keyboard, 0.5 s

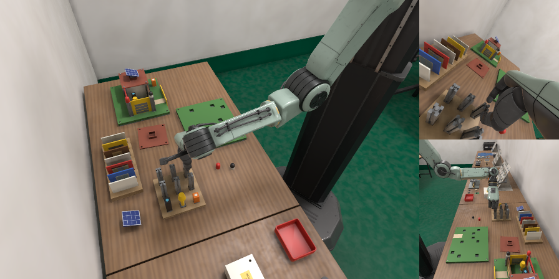R -75 769 575, 0 100 0, -29 0 96, 14, tips 20 33 148, 20 80 150, 8 52 90, -13 49 80. Base. Camera 1675, 1 75 66, 100 -1 0

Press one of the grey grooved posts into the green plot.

> f11 x2 thumb 0 2 0 index 0 -3 0
